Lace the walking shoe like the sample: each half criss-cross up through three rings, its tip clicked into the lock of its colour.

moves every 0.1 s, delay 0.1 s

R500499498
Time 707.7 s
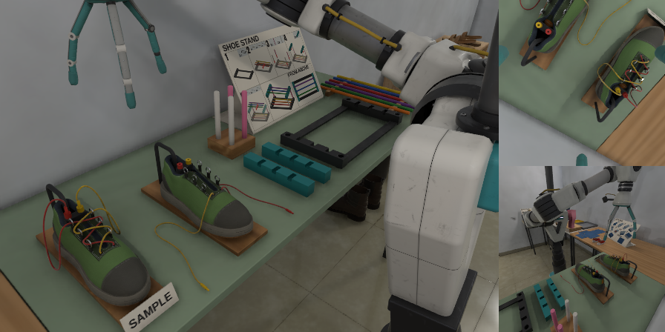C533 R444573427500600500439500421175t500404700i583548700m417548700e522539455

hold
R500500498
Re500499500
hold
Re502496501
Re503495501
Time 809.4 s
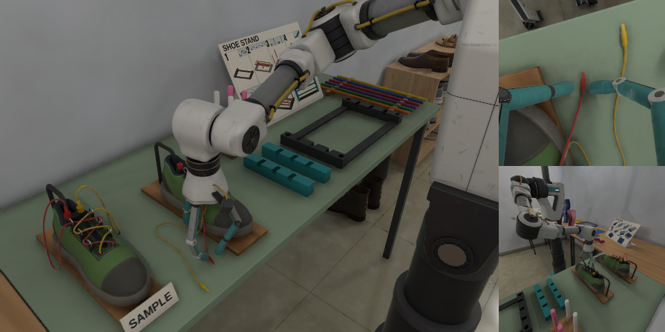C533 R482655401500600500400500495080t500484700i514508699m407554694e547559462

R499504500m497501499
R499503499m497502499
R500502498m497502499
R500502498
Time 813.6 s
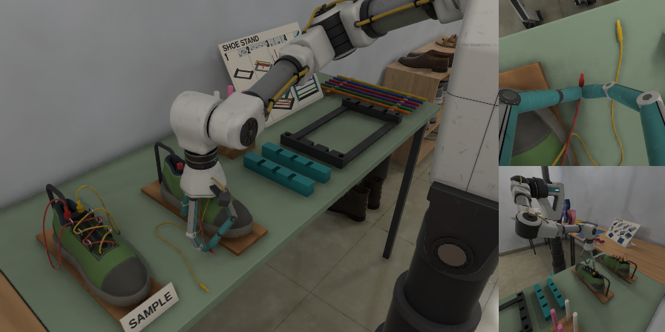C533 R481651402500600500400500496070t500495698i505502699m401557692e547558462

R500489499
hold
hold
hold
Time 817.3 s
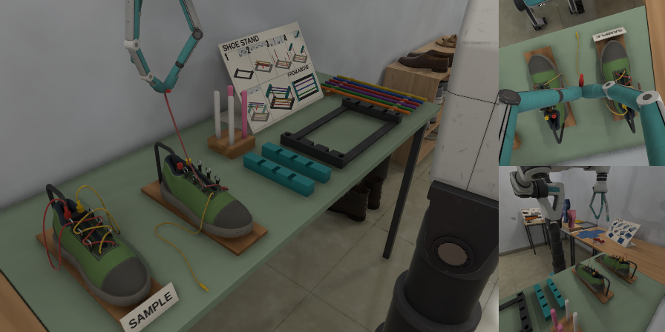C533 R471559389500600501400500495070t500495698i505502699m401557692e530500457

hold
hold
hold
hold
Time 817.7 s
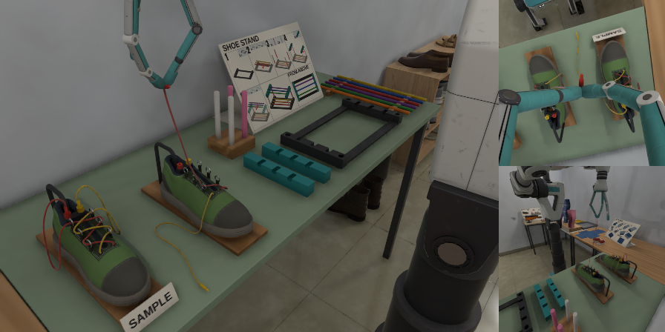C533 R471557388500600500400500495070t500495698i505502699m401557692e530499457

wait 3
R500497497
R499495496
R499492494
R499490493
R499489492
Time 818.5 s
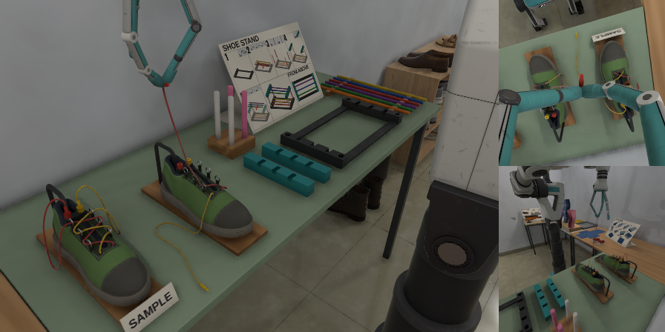C533 R470556388500600500400500495070t500495698i505502699m401557692e529498456

R499488492
R499488492
R499488492
R499489493
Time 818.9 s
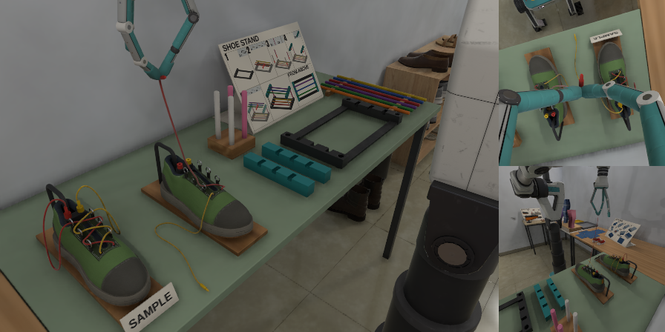C533 R470552386500600500400500495070t500495698i505502699m401557692e528496454

R500491494
R500494496
hold
hold
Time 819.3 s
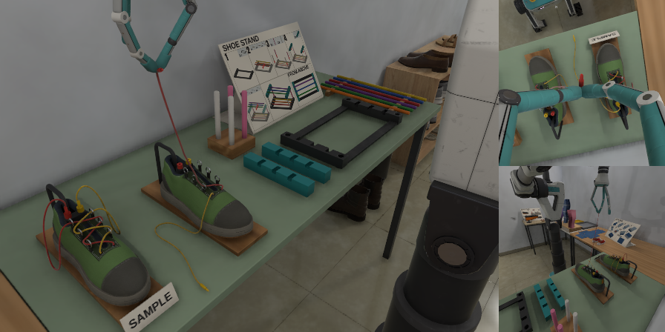C533 R470550384500600501400500495070t500495698i505502699m401557692e528494453

hold
hold
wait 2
R499505501500499500500
R498512503500498500500
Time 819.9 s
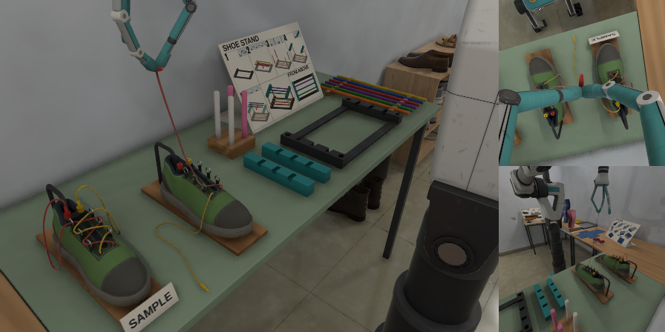C533 R470549384500600500400500495070t500495698i505502699m401557692e528494453

R496522507500496500500
R495529510501494500500e503516508
R494534512501493500500
R493536512500493501500
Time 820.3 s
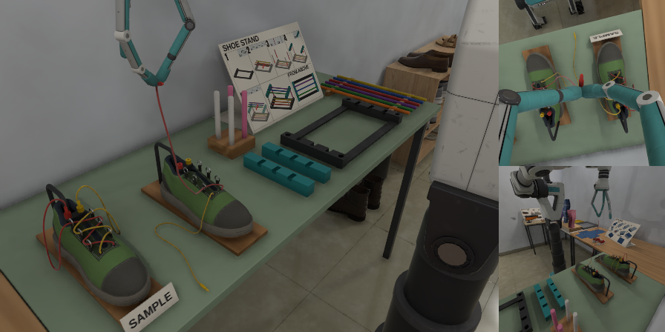C533 R468557387500600501400500490070t500495698i505501699m401557692e528498454

R494537513500493501500
R495537514500493501500
R495537514500493500500
R495537513500493500500
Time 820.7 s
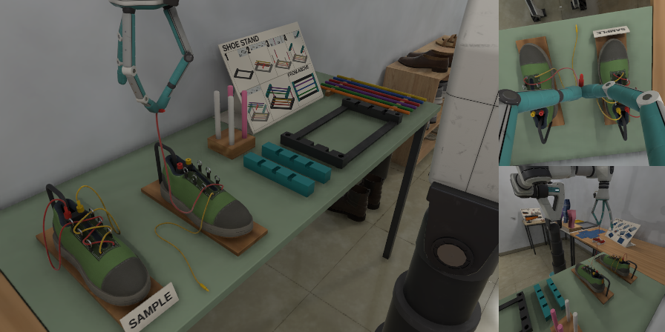C533 R466570392499600501402500482070t500495698i505501699m401557692e529505458

R495537512500493500500
R495536512501493500500
R495535513501492500500
R496535513500492501500
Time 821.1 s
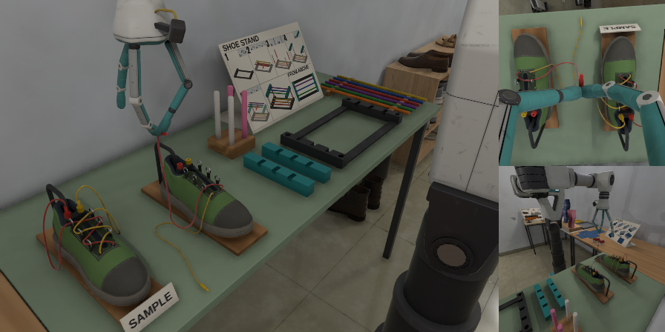C533 R465581397500600500403500475070t500495698i505501699m401557692e530513460

R497535515500490501500e508518508
R498535517500489501500
R498535518501488500500
R498535518500488500500
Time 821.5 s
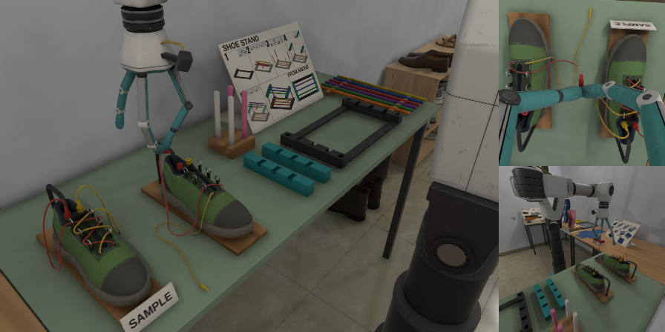C533 R463594403499600500407499463070t500495698i505501699m401557692e533520462

R498535519500488500500
R498534519500488500500
R499534519501488500500
R499532519501488501500
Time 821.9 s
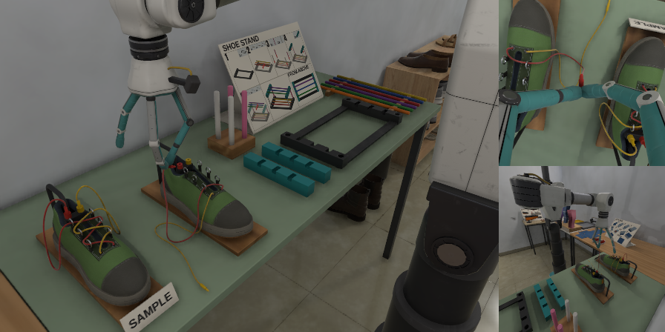C533 R462607410500600500413500450070t500495698i505501699m401557692e535526464

R500527515500490501500
R500520511500492501500
R500512505500495500500
R500505502
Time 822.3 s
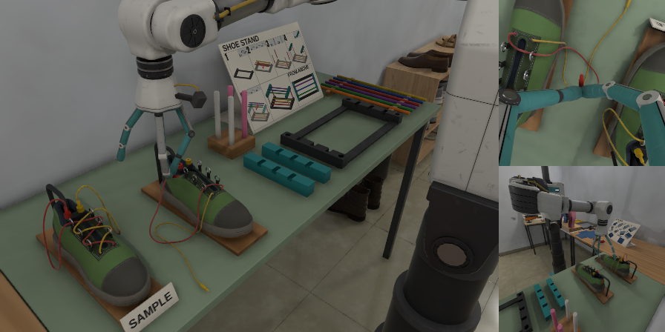C533 R462616415499600500420499440070t500495698i505501699m401557692e538531466

hold
hold
hold
hold
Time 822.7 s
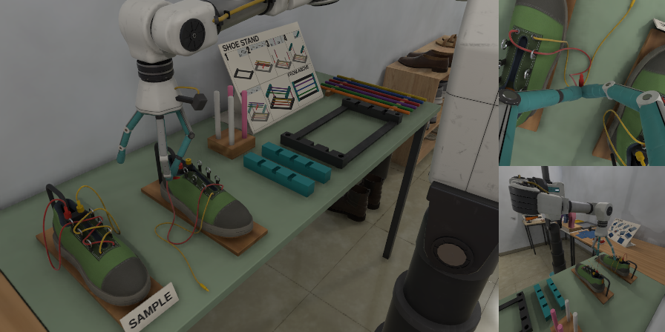C533 R462617416499600500421500439070t500495698i505501699m401557692e538532466

hold
hold
hold
hold
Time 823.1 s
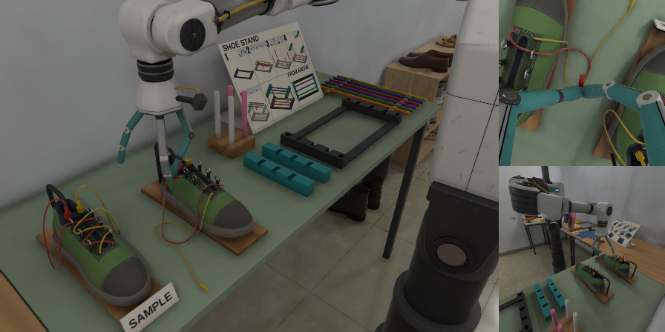C533 R462617416499600500421500439070t500495698i505501699m401557692e538532466

hold
hold
hold
hold
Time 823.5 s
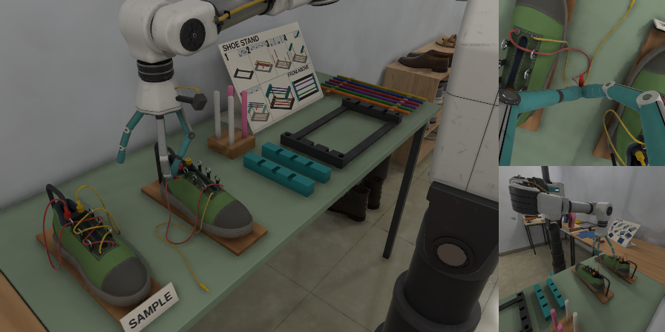C533 R462617416499600500421500439070t500495698i505501699m401557692e538532466

hold
hold
hold
hold
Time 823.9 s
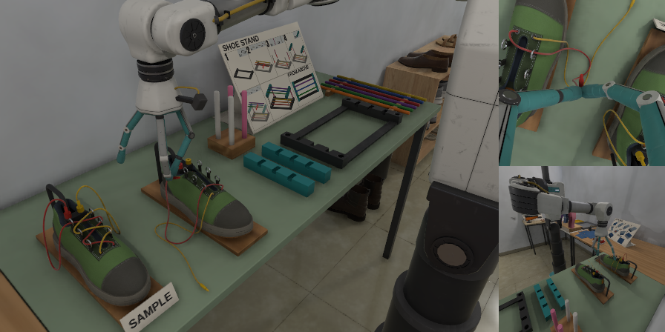C533 R462617416499600500421500439070t500495698i505501699m401557692e538532466

hold
hold
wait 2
R501499499501496500500
R503499500501492501500e502496503
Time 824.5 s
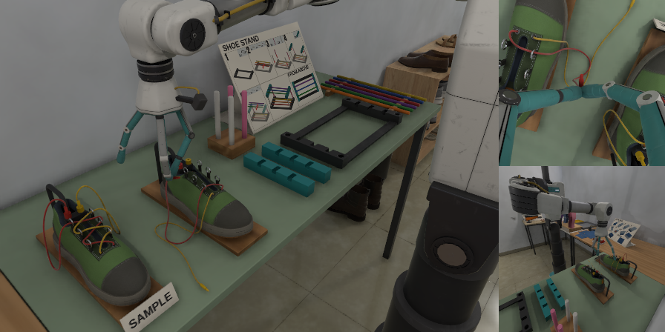C533 R462617416499600500421500439070t500495698i505501699m401557692e538532466

R504500502501487501500
R506500504502483502500
R506501505502481502500
R506501504502479503500
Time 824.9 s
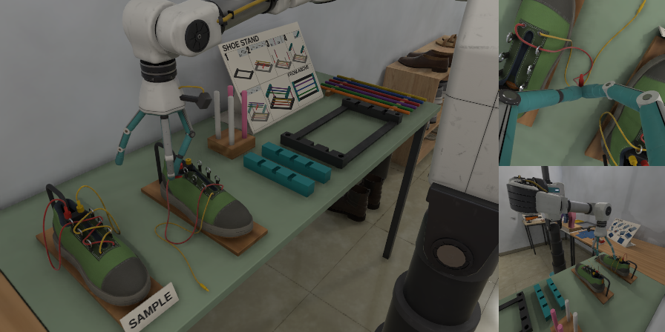C533 R463617417498600501429500430070t500495698i505501699m401557692e539531467

R505501504502479503500
R505500504502479503500
R506501504502479502500
R506501504502479502500
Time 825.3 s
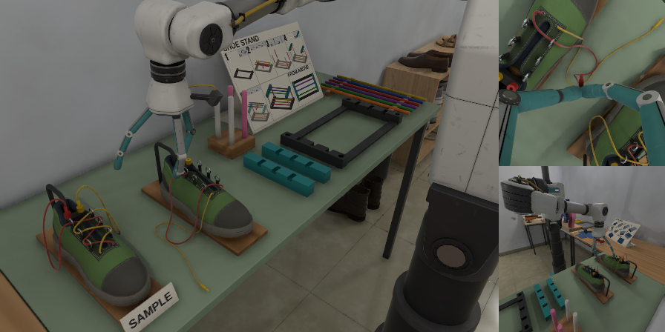C533 R465617419494600503448499415070t500495698i505501699m401557692e542530469

R506501504502479502500e510495508
R505500504502479503500
R505500505502479503500
R506500505502479503500
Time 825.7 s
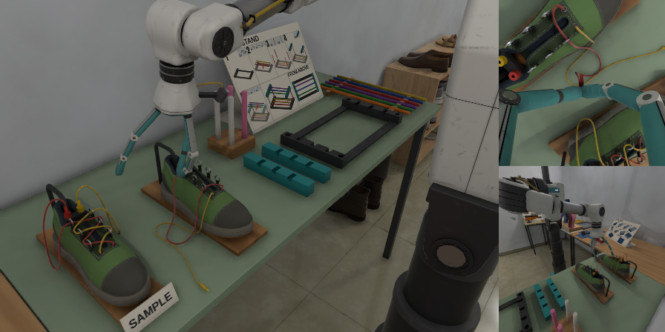C533 R466618421491600503471500404070t500495698i505501699m401557692e545529472

R507500505502479504500
R507501505501480505500
R508501506500480506500
R508502506499480507500
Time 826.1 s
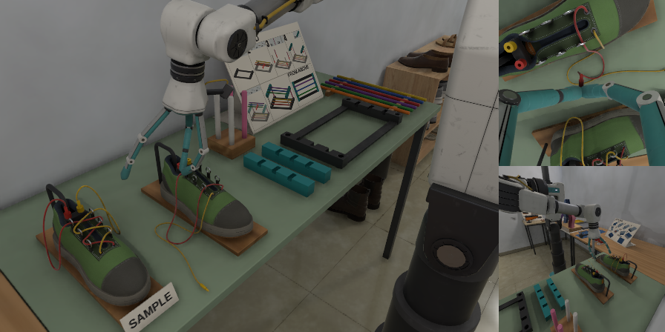C533 R468618423486599502495501400070t500495698i505501699m401557692e550528475

R508501507499480507500
R508502507498481508500
R508501507498481508500
R508502507498481508500e530499512
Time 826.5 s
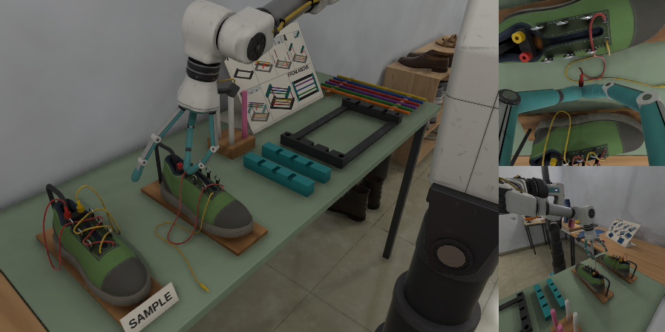C533 R470619425478597497518501402070t500495698i505501699m401557692e559529480

R508502508498480508500
R508502508498480508500
R508503507498480508500
R508502507498481508500
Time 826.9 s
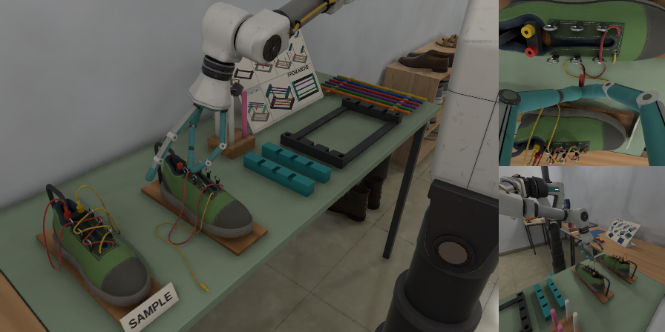C533 R472620428471595488540501408070t500495698i505501699m401557692e569529483

R508503507498483508500
R508505508498486508500
R508509508497492508500
R508513508497498507500
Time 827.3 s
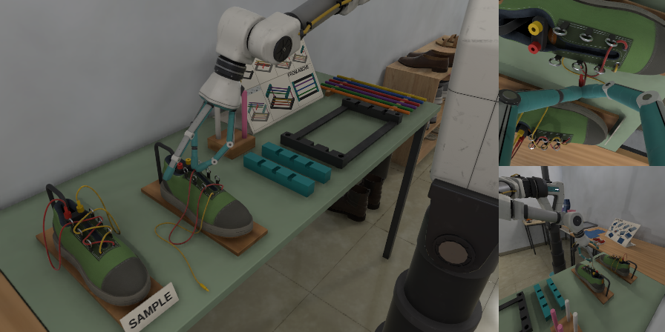C533 R474621430466592480556503417070t500495698i505501699m401557692e578530486

R507515508497501506500
R506516508498502505500
R504514507
R502511504
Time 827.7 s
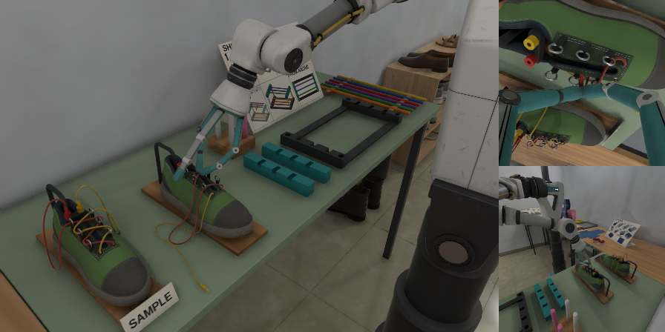C533 R476626433459588476559505419070t500495698i505501699m401557692e585534487

R501506502
hold
hold
hold
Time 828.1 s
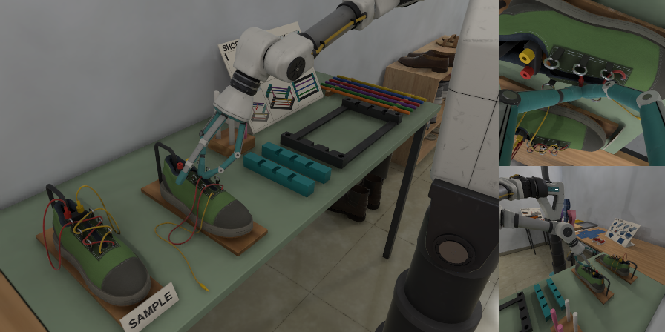C533 R477629435458587476558506419070t500495698i505501699m401557692e587536487

R500499498
hold
hold
hold
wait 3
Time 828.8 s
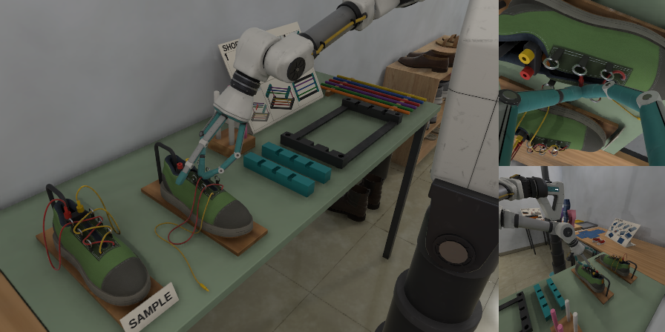C533 R477629435458587476558506419070t500495698i505501699m401557692e587536487

hold
R500498499
R499497500
R500497501
R500498502
R501500502
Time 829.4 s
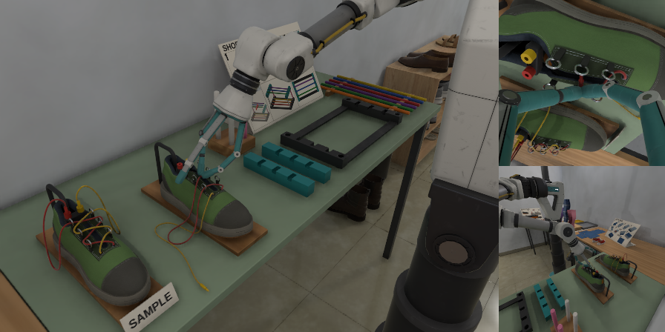C533 R477629435458587476558506419070t500495698i505501699m401557692e587535487

R502500502
R502500502
R502499502
R502499502
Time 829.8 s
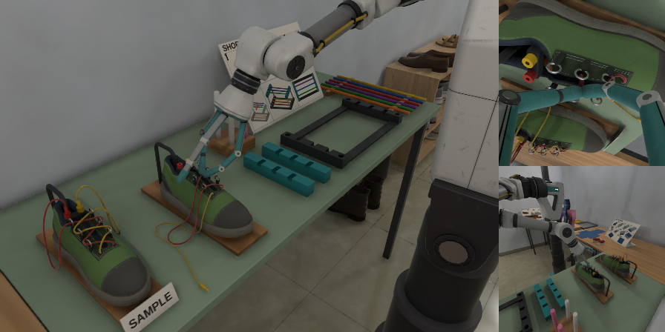C533 R477629436458587476558506419070t500495698i505501699m401557692e588535487

R502498502
hold
hold
R500499499
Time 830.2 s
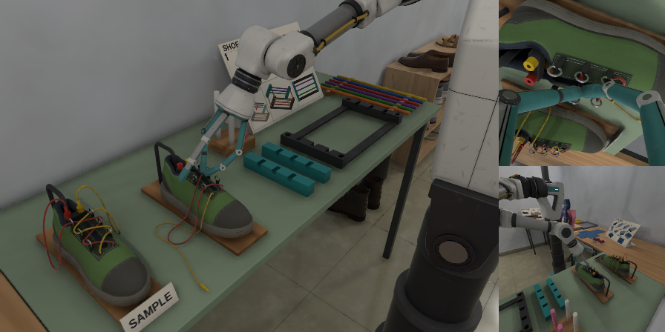C533 R478629437458587476558506419070t500495698i505501699m401557692e588535487

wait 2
R501499499
R502499500
R502500502
R502500502
R501500502
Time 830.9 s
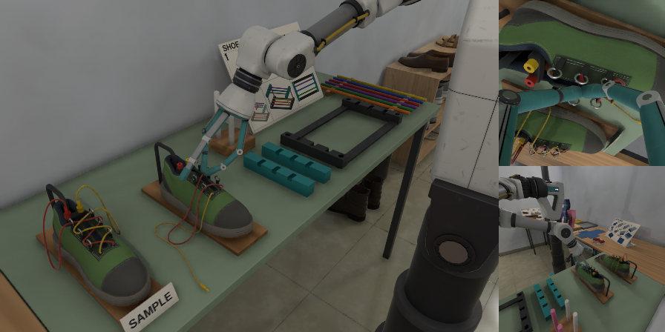C533 R478629438458587476558506419070t500495698i505501699m401557692e589535487

R501499502
R501499501
R502499501
R502499501
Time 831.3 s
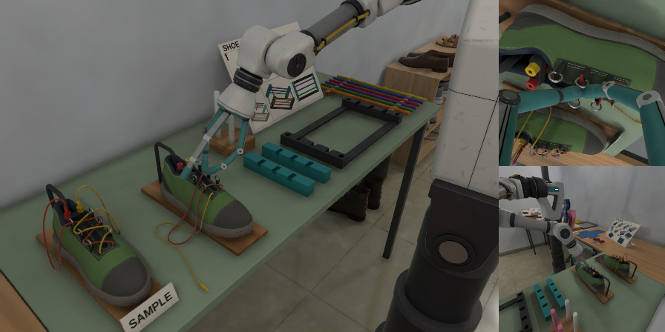C533 R478629439458587476558506419070t500495698i505501699m401557692e589534487

R502499501
R501499501t500502501i498500499
R500499499i497500498
Rt500504501
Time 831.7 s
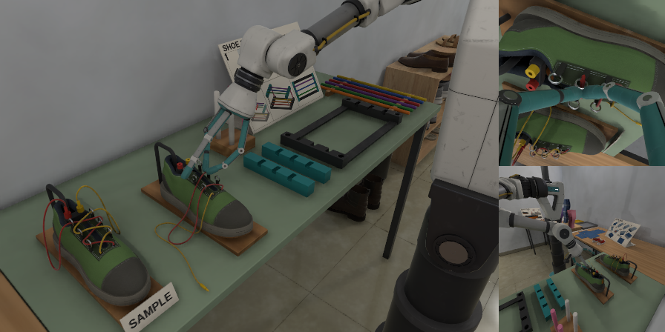C533 R479629440458587476558506419069t500496699i504503699m401557692e590534487

Ri498497497
Rt500502500i499496499
Rt500500499i500497500
Rt500499499i500498501
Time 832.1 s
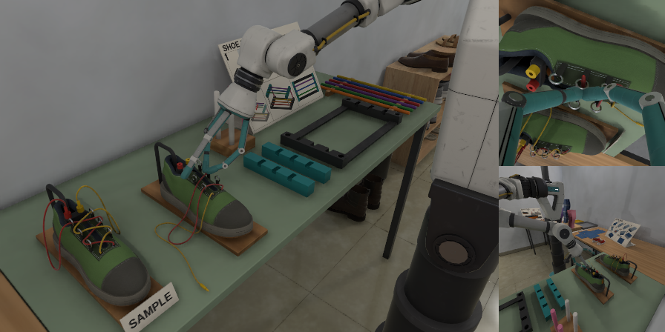C533 R479629440458587476558506419068t500497700i503503697m401557692e590534487

hold
R500499498
hold
R500499497502501499500
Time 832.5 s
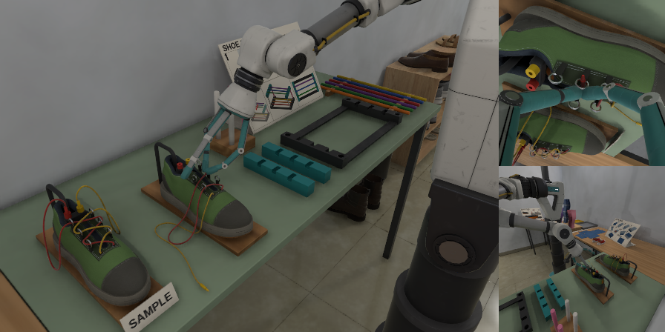C533 R479629439458587476558506419069t500495699i503503698m401557692e590534487

R500499497504501498500
R499498496507502496500
R499498496509502495500
R499498495510503495500
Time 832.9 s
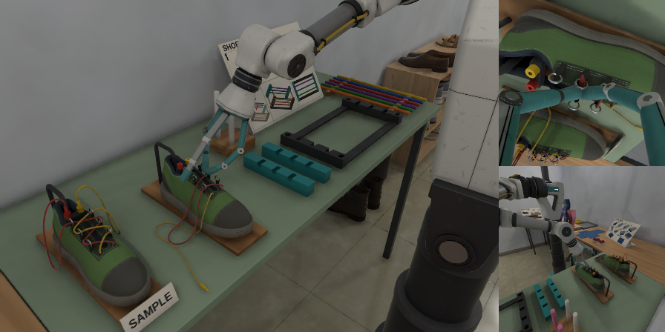C533 R479629439460589481557508418069t500495699i503503698m401557692e588534487

R499498495510503495500
R499499496510504495500
R499499496509504495500
R499500496509505495500
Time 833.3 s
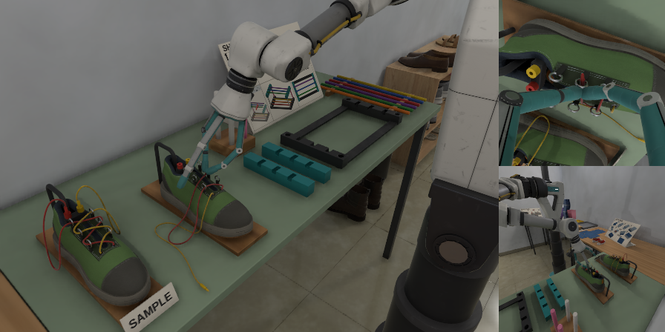C533 R479629439465593492555514418069t500495699i503503698m401557692e582534486

R499499496509505495500
R498499496510504495500
R498499497510504495500
R498499497510504496500
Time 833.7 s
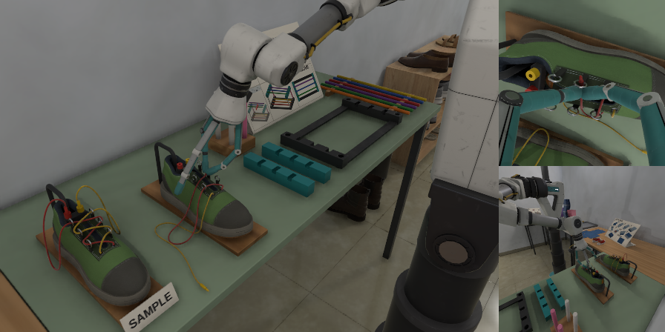C533 R479629439470595504551519417069t500495699i503503698m401557692e574535484

R499499497509504496500
R500499497508504496500
R500499497506503497500
hold
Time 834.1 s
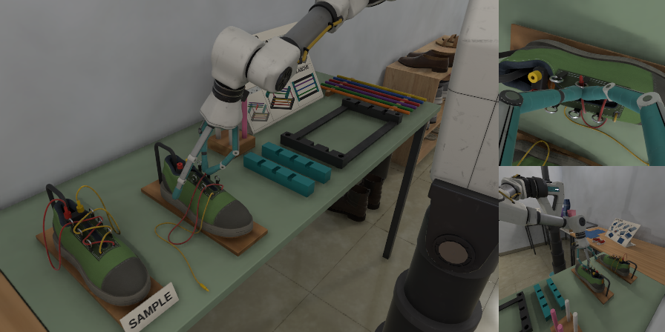C533 R478629439475596515549526416069t500495699i503503698m401557692e567535482

hold
hold
hold
hold
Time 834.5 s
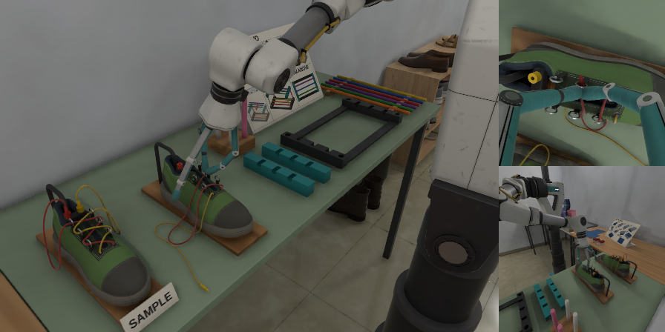C533 R479629439476596517548527416069t500495699i503503698m401557692e564535481

hold
R499498499499499498500
R498496499498499495500
R496495497498499495500
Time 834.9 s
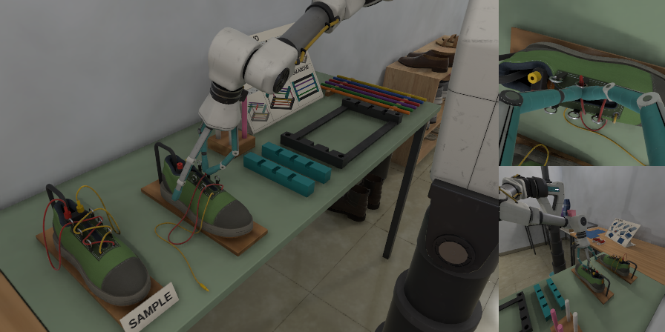C533 R479629439477596516549526417069t500495699i503503698m401557692e564534481

R495496495
R495498494
R496500493
R497502494
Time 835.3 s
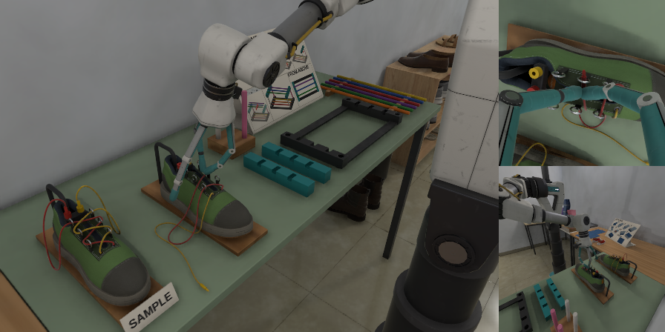C533 R477629438481597515550523416069t500495699i503503698m401557692e561533480

R498503495
R499503498
R500502500
R501501501
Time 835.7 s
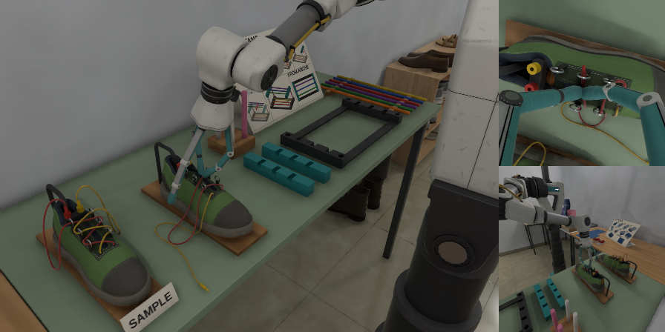C533 R476630437481597515550522416069t500495699i503503698m401557692e560534479

R502500502
R502499502
R502498502
R502498501
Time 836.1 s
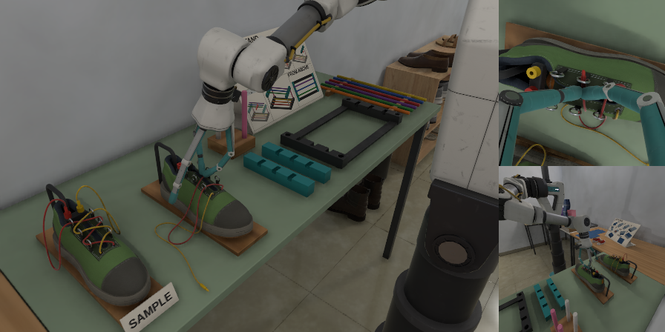C533 R477630438481597514550522416069t500495699i503503698m401557692e561534479

hold
hold
hold
R500497499
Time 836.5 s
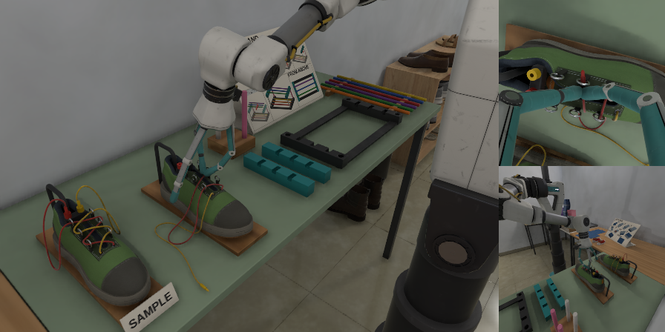C533 R477630439481597514550522416069t500495699i503503698m401557692e562534480

R500495498499500500500
R500492499497500502500
R501489500495500503500
R502489504493499504500
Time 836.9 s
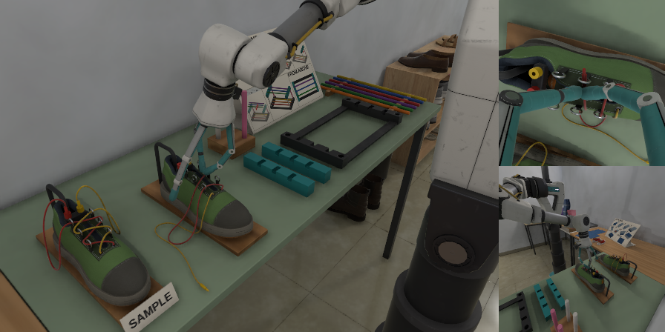C533 R477629438480597513550521416069t500495699i503503698m401557692e562533480

R503490505492499504500
R505493509491499504500
R506495510490499504500
R506498510489498504500
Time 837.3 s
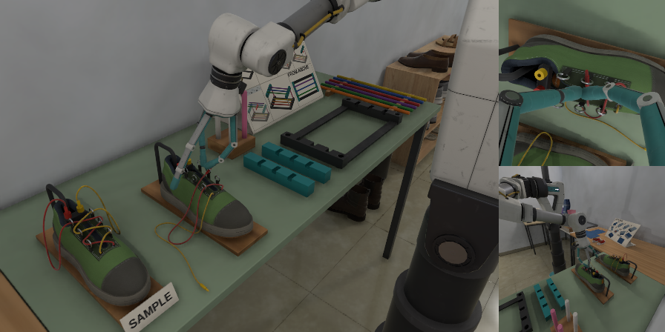C533 R478626440476597505550517415069t500495699i503503698m401557692e570532483

R505500509489498504500
R504501507490499503500
R503500505492500502500
hold
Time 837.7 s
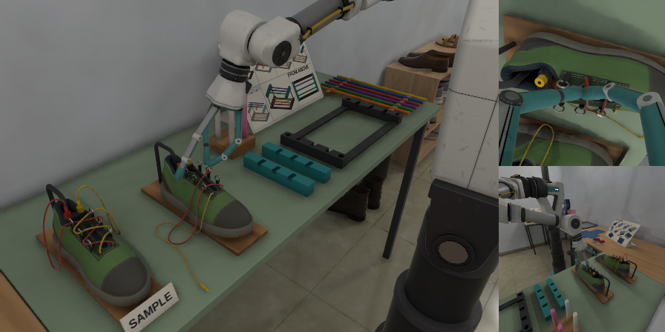C533 R479626443471595491551507414069t500495699i503503698m401557692e579532486

hold
hold
hold
Rt500495500i506503501
hold
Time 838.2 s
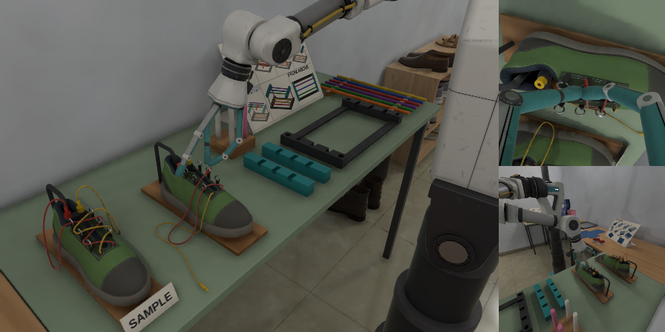C533 R480626443471595488551505414069t500495699i503503698m401557692e582532486

Rt500495500i506503501
Rt500494500i506503500
Rt500494500i505502500
hold
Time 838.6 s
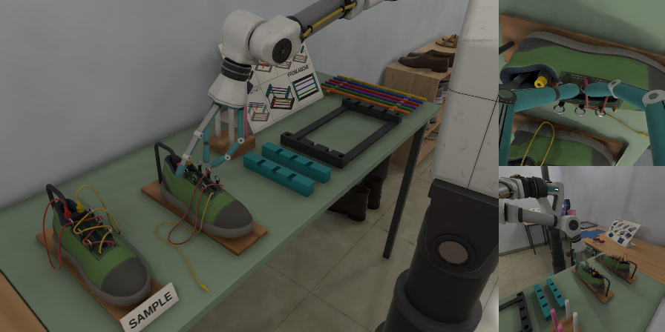C533 R480626443471595488551505414079t500489699i510506699m401557692e582532486

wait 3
R501500499
R501501499
R502503499
R502504499500500501500
